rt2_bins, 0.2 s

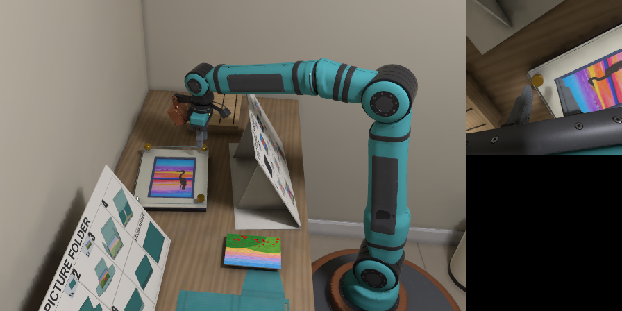R 658 252 86, 0 0 -100, -59 80 0, 38. Base. Camera -342 1015 1001, 58 -53 -61, -65 -76 4

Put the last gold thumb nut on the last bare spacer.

0 112 161 139 131 133 112 167 128 128 128
